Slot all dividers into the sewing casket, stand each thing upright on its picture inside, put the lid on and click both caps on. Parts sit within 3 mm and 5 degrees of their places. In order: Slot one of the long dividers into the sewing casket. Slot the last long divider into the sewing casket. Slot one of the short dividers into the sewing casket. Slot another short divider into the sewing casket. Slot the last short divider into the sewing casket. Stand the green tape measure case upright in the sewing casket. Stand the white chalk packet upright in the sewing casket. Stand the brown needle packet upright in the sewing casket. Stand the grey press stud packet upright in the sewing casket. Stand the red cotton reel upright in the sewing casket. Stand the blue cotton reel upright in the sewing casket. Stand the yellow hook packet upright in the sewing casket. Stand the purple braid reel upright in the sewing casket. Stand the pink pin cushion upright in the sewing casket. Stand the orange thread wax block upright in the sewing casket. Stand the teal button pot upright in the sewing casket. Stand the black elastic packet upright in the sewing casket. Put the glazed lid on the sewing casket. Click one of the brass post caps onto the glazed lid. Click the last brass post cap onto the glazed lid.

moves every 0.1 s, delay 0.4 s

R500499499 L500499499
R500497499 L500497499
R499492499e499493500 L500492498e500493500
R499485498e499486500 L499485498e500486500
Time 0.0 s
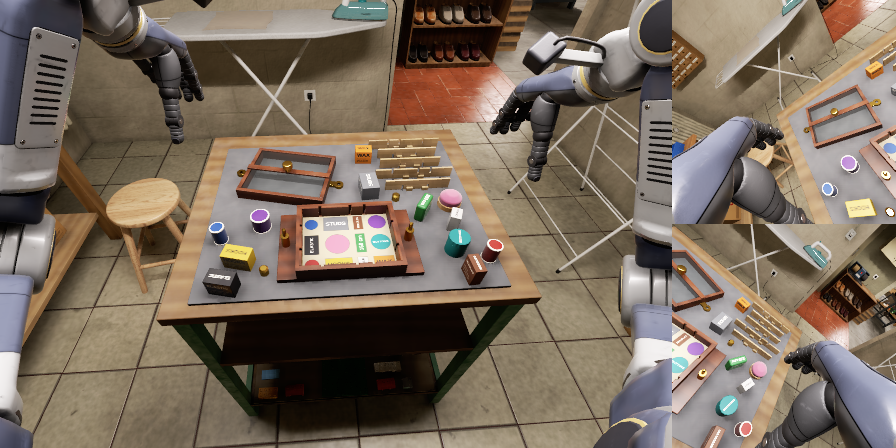C548 R567572355500600500491500600096t515488623i521606624m504606625r487607622l472604602e599586300 L445560360500600500510500400096t515512623i521394624m504394625r487393622l472396602e410569302

R499479498e500480501 L499479498e500480500
R500475498e500477502 L499476499e501478501
R500476499e499477502 L500476499e501478501
R499479499e499480501 L500479499e501480500
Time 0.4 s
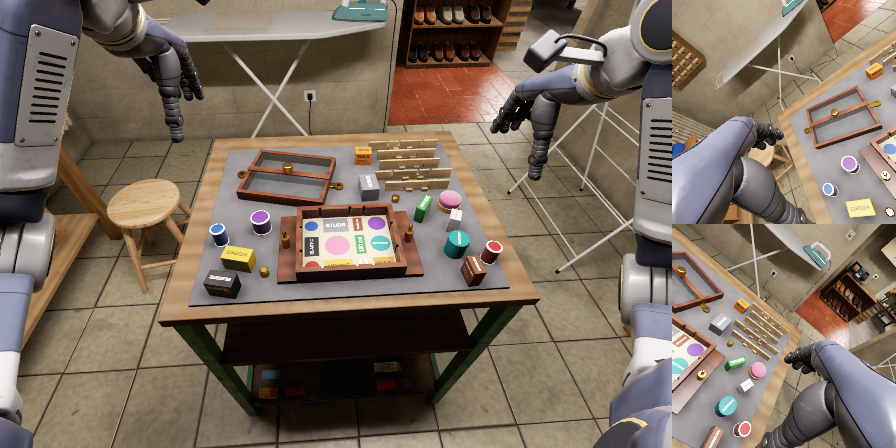C548 R567572355500600500490500600096t515488623i521606624m504606625r487607622l472604602e599586300 L445560360500600500510500400096t515512623i521394624m504394625r487393622l472396602e410569302

R499479499e499480501 L500479499e500480500
R499479499e500480500 L500479498e500480500
R500479498e500479500 L499479498e500480500
R500479498e500480500 L499479498e500481500
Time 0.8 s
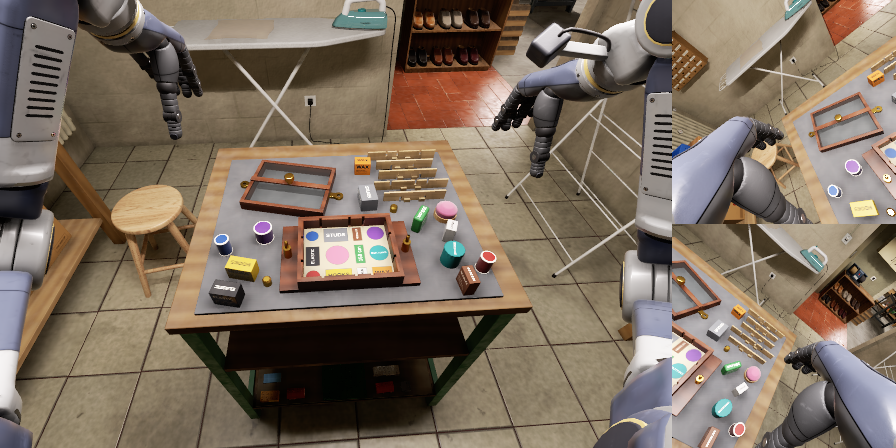C548 R567570355500600500491500600096t515488623i521606624m504606625r487607622l472604602e599585301 L445559360500600500510500400096t515512623i521394624m504394625r487393622l472396602e410569303

R500480499e499481500 L500480499e500481500
R499480499e499480500 L500480499e500481500
R499482499e500482499 L499483499e500483499
R500488498e500487498 L499488498e499488499
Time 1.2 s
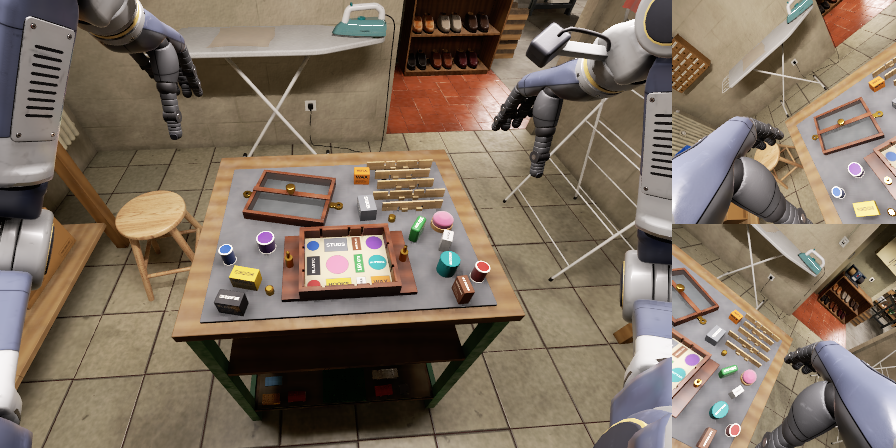C548 R567570355500600500491500600096t515488623i521606624m504606625r487607622l472604602e599585301 L445559360500600500510500400096t515512623i521394624m504394625r487393622l472396602e410568302

R500494498
L500499499
hold
L500498499
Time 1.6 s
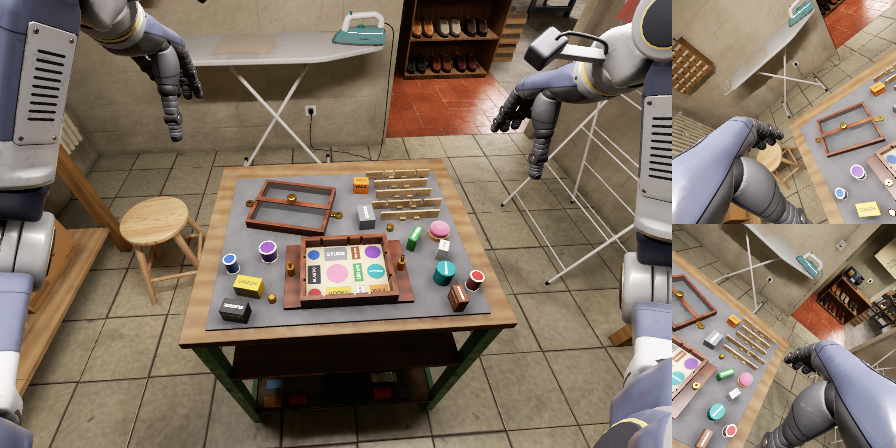C548 R567571355500600500490500600096t515488623i521606624m504606625r487607622l472604602e599586300 L445560360500600500510500400096t515512623i521394624m504394625r487393622l472396602e410569302

R499499499
hold
B507496503
B518491509
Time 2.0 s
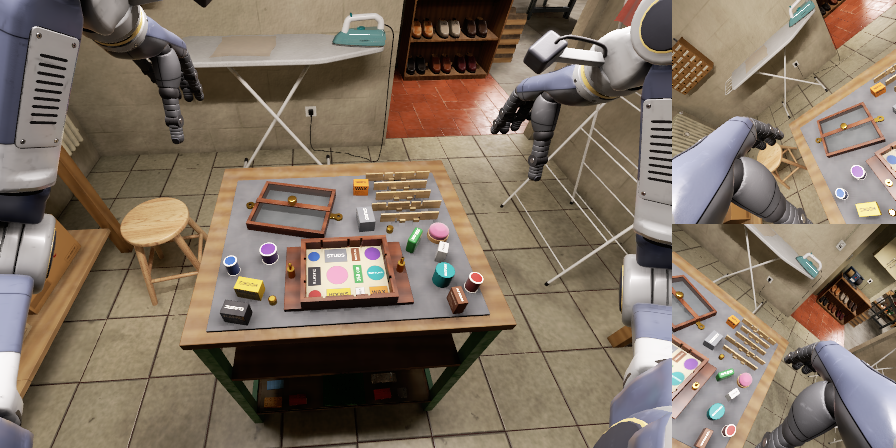C548 R567572355500600500490500600096t515488623i521606624m504606625r487607622l472604602e599585300 L445560360500600500510500400096t515512623i521394624m504394625r487393622l472396602e410569302

B529485516
B537481520
B542478522
B543477522
B540479521
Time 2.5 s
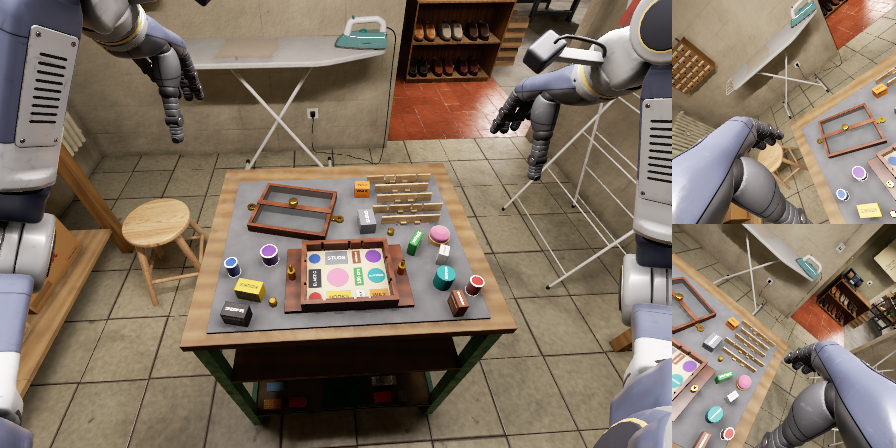C548 R567571356500600501491499600096t515488623i521606624m504606625r487607622l472604602e600586303 L445560360500600500510500400096t515512623i521394624m504394625r487393622l472396602e410569305

B533483518
B523489512
B511495506
hold
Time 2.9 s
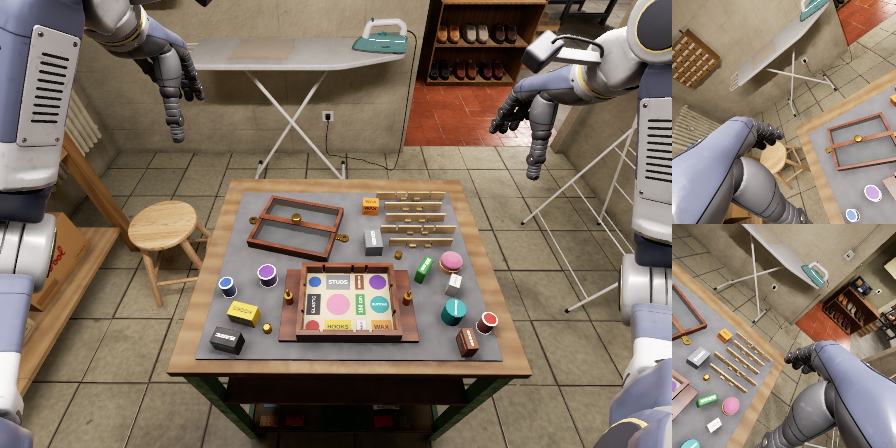C548 R567572355500600499490501600096t515488623i521606624m504606625r487607622l472604602e598585299 L445561360500600499510499400096t515512623i521394624m504394625r487393622l472396602e410569301

hold
hold
hold
hold
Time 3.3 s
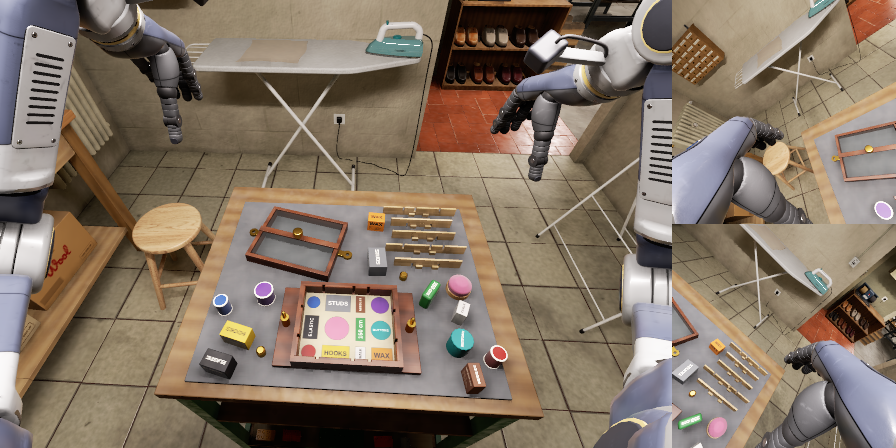C549 R567572354500600499490501600096t515488623i521606624m504606625r487607622l472604602e598585298 L445560359500600499510499400096t515512623i521394624m504394625r487393622l472396602e409568300

hold
hold
hold
hold
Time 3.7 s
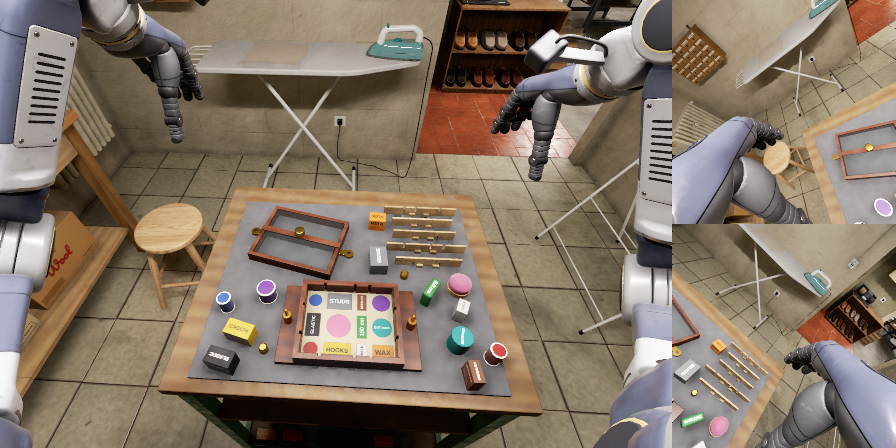C548 R567571355500600500491500600096t515488623i521606624m504606625r487607622l472604602e599585301 L445560360500600500510500400096t515512623i521394624m504394625r487393622l472396602e410569303

R501506496500497500500e506503493 L496504495500504500500e491503494
R504514495500494500500e513507484 L492511493500508500500e482506487
R506520492500492500500e517510476 L488515490500511500500e476509483
R507525489500490500500e519512470 L486516487500513500500e475511479
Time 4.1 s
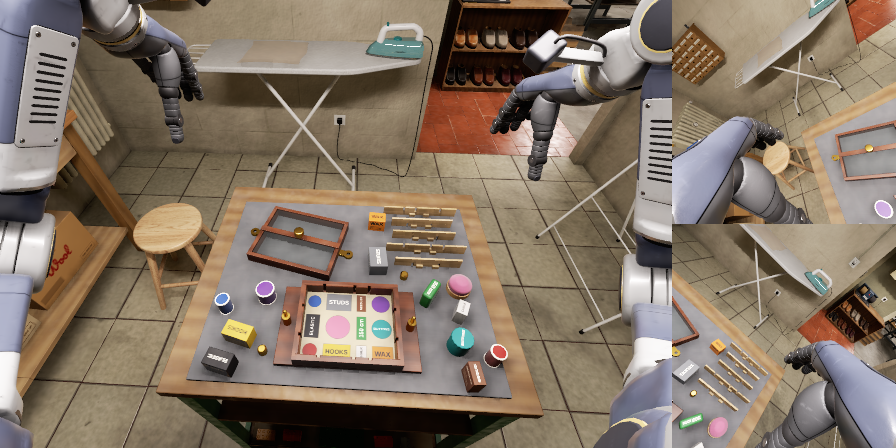C548 R567572355500600500490500600096t515488623i521606624m504606625r487607622l472604602e599585300 L445560360500600500510500400096t515512623i521394624m504394625r487393622l472396602e410569302

R510533486500487500500e520516461 L483521484500516500500e472515473
R512540484500484500500e515522457 L480526482500520499500e473522470
R514545482500481501500e503532460 L476531479500524499500e480532468
R514547482501480501500e493536464 L473535477500526500500e486537467
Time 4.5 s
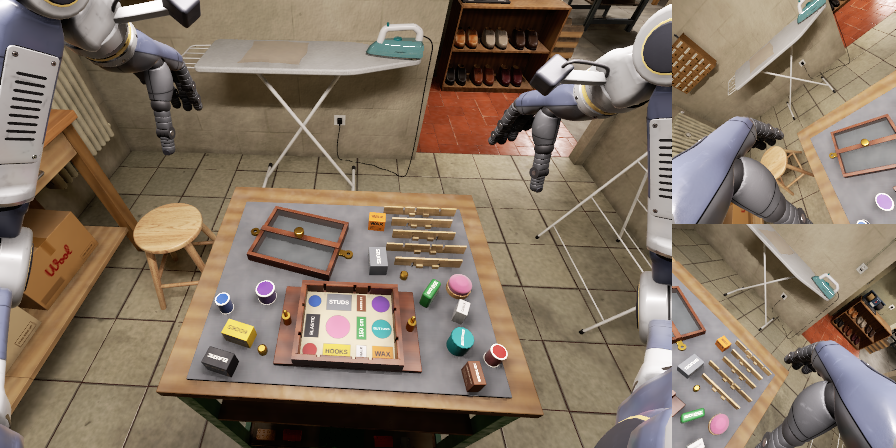C548 R569577353500600500482500598096t515488623i521606624m504606625r487607622l472604602e604588293 L442564357500600500499500400096t515512623i521394624m504394625r487393622l472396602e403571297

R513546484501481500500e489532468 L470538475500529500500e491537465
R512543485500483499500e488525473 L469541474500531500500e495534466
R511536486500485500500 L468542473500532500500e494526466
R509528488500488500500 L468542472500532500500e490514466
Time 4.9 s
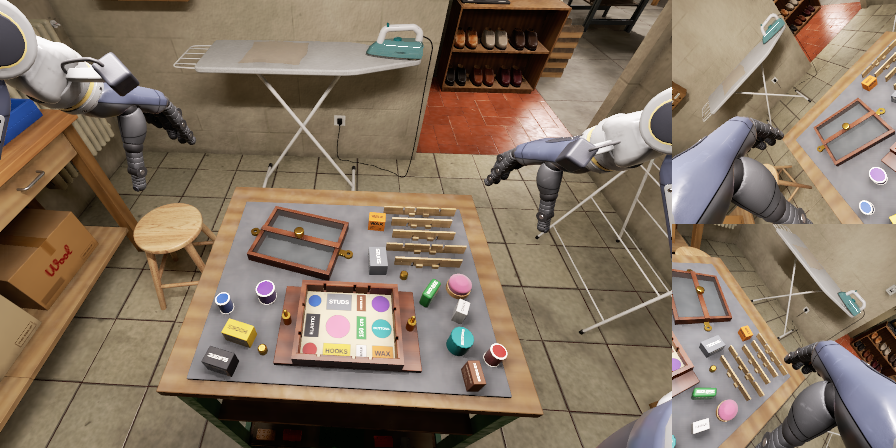C548 R574595347500600499459501591096t515488623i521606624m504606625r487607622l472604602e610598276 L434576350500600500469500405096t515512623i521394624m504394625r487393622l472396602e392581284

R507521491500491500500 L470539474500531500500e487503467
R505515493500493500500 L473536476500528500500e485493472
R503508496 L476532479500525500500e486488477
L479527482500521500500e489487484
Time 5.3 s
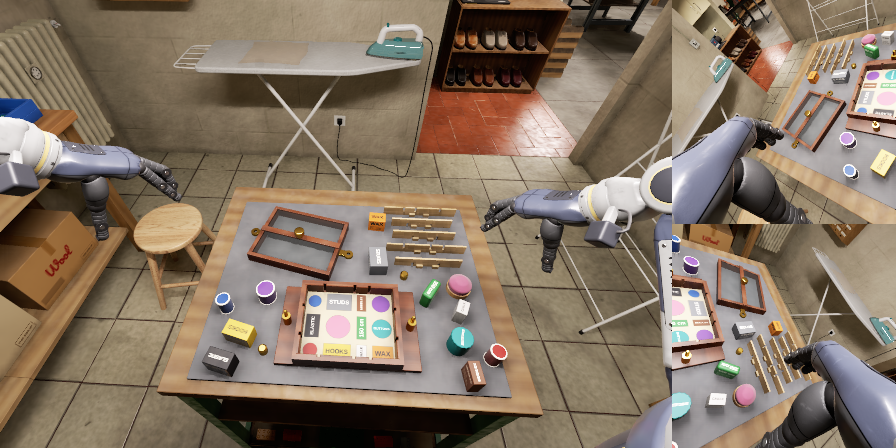C548 R580614341500600500436500577096t515488623i521606624m504606625r487607622l472604602e605611263 L421594338500600500429500429096t515512623i521394624m504394625r487393622l472396602e389596268

L482522485500517501500e491488489
R500500499 L486519487500515501500e493489492
L489514489500512500500e494489495
L491511491500509500500e497494498
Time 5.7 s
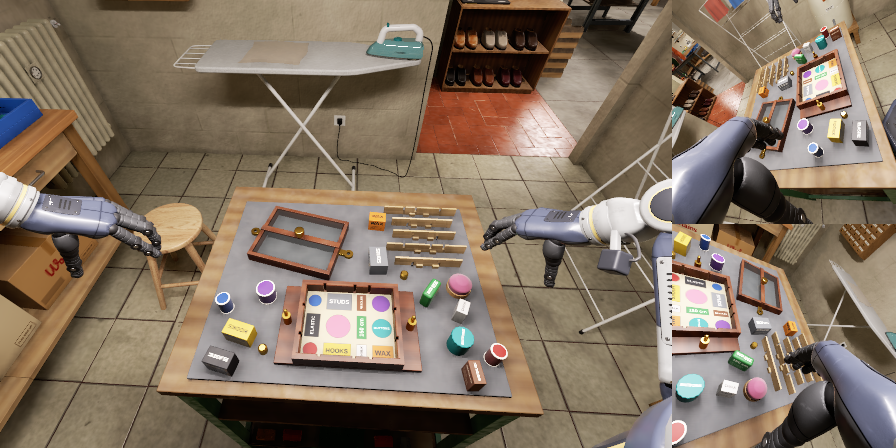C548 R582621338500600500429499570096t515488623i521606624m504606625r487607622l472604602e603614259 L409611328501600500406501466096t515512623i521394624m504394625r487393622l472396602e383595255

L495506495e499498500
hold
hold
hold
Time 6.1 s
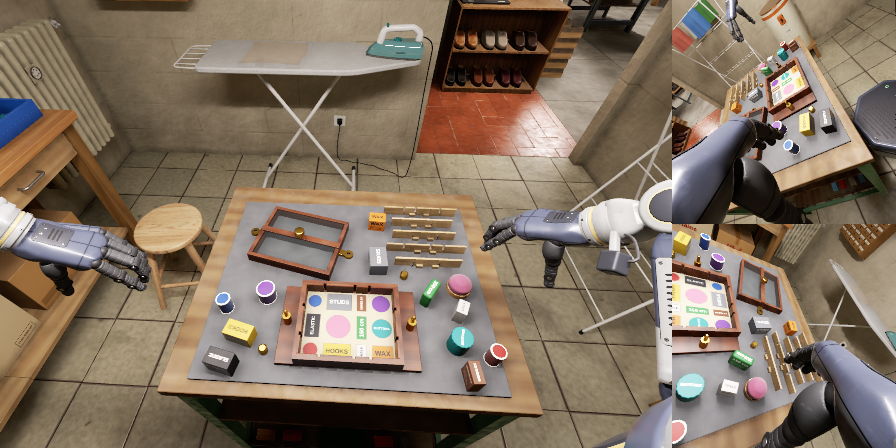C548 R582622338500600500429500570096t515488623i521606624m504606625r487607622l472604602e603614259 L402620322500600500401500489096t515512623i521394624m504394625r487393622l472396602e379590251

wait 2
R501499498 L500499498
hold
L501499498
hold
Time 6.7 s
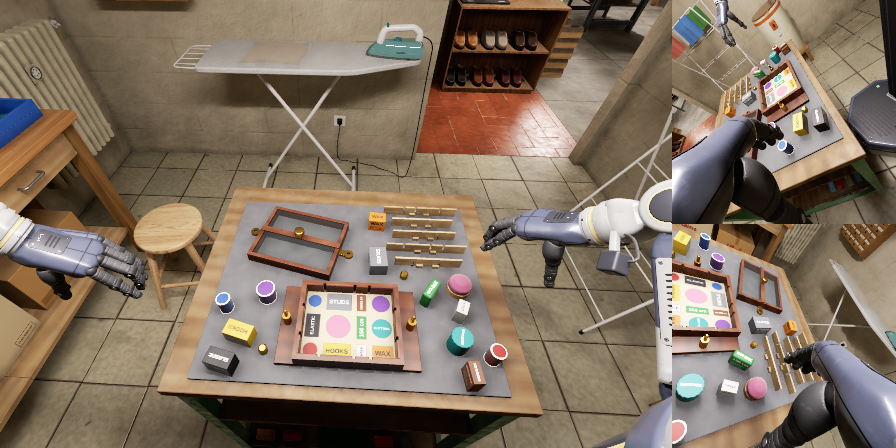C548 R582622338500600500429500570096t515488623i521606624m504606625r487607622l472604602e603614259 L401622321500600500400500492096t515512623i521394624m504394625r487393622l472396602e379589250

hold
hold
Rr500499500
Ri501500500m501500500r500480501l501492504
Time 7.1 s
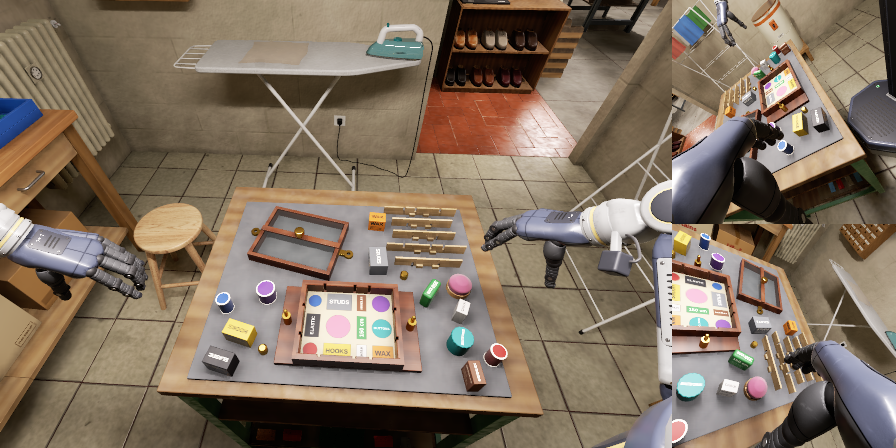C548 R582621338500600500429500570096t515488623i521606624m504606625r487607622l472604602e603614259 L401621321500600500400500492096t515512623i521394624m504394625r487393622l472396602e379590250

Ri502500500m502500500r501448487l503463506
Ri502500500r502437457l507439486
Rr502458447l506447460
Rr502486461l505473456
Rr501499487l501496474
Rr500500498l500500491
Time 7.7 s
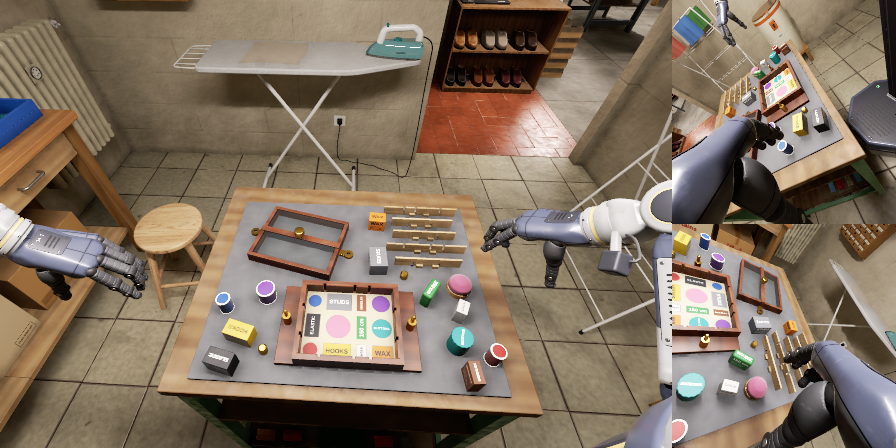C548 R582621338500600500429500570096t515488623i523605624m506606625r488554607l474565607e603614259 L401621321500600500400500492096t515512623i521394624m504394625r487393622l472396602e379590250

R499500500t500504501i501493501m500496500r500500497l500501495
R496503506500503500500t500512501i501485501m500488500
R491507514500506500500i500486501m500488500
R486511523501511500500t500513500i500489500m500488500l500500499
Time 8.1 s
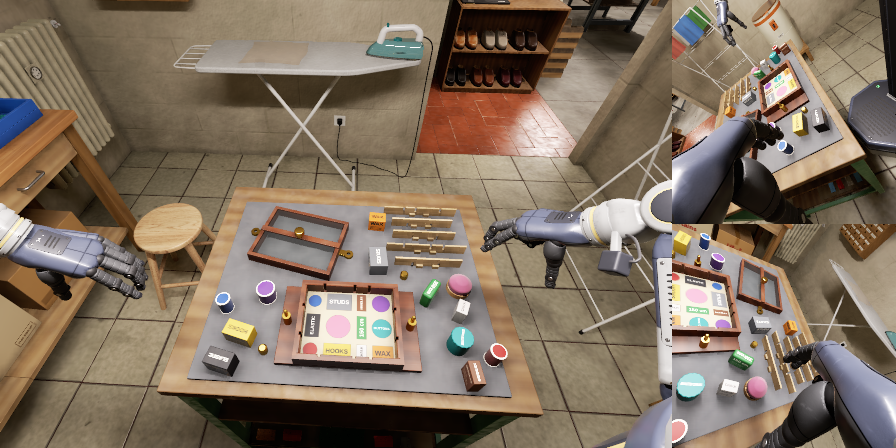C548 R582621338500600500429500570096t515488623i523606624m506606625r490540569l479539564e603614259 L401621321500600500400500492096t515512623i521394624m504394625r487393622l472396602e379590250

R482514529501516500500t500512500i500489500m500488500
R478517535501520501500t500514500i500489500m500488500
R476519540502523501500t500513500i500489500m500488500 L500500499500501500500
R474521543502525500500t500511500i500488500m500488500
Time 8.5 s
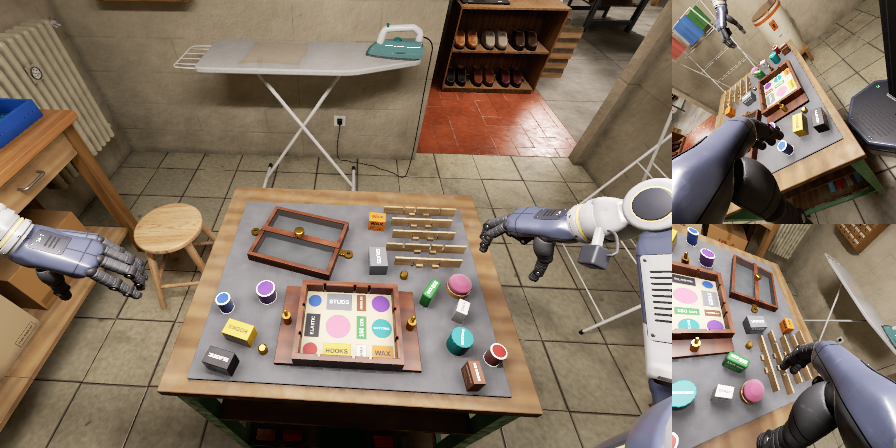C548 R579625345500600500436500577076t515501624i524590626m506593625r490540566l479539560e601615262 L401621321500600500400500492096t515512623i521394624m504394625r487393622l472396602e379590250

R473522544502525500500t500510500i500488500m500488500e484502525
R473522543503524500500t500509500i500488500m500488500e484500527
R476522540503523500500t500509500i500494500m500489500e481499527
R482525530503519500500t500509500i500495500m500495500e481501520
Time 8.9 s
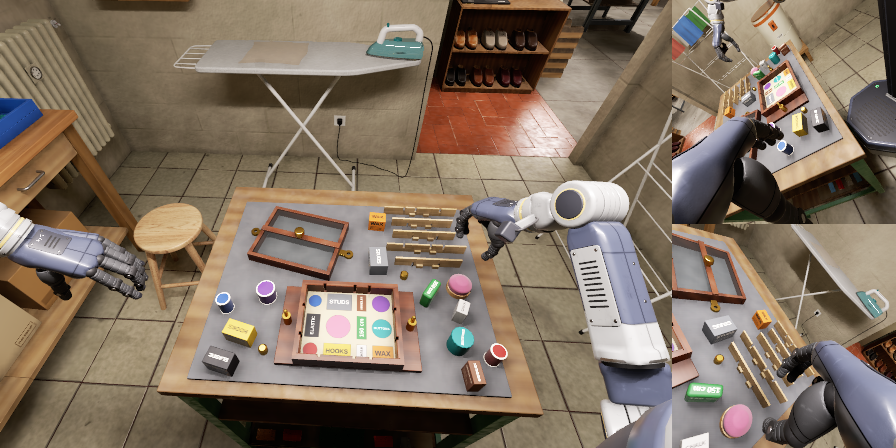C548 R570632360499600501461498592049t515515624i524577626m506580625r490540566l479539560e596617268 L401622321500600500400500493096t515512623i521394624m504394625r487393622l472396602e379589250

R488528519502513499500t500503500m500496500
R494526509501507499500t500503500
R498520503t500505499i499496499m500496499r500501499l500500499
R500511500t500502500i500500499m501500500r500501500l501500500
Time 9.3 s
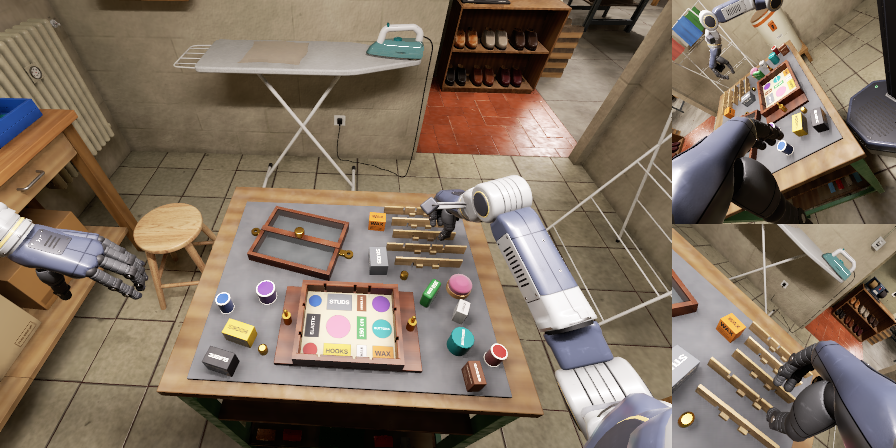C548 R558644379500600504498496600022t515527624i524564626m506564625r490540566l479539560e587618281 L401622321500600500400500493096t515512623i521394624m504394625r487393622l472396602e379589250

R501503499501500500500i500501500
Rm500501500
hold
R500500499
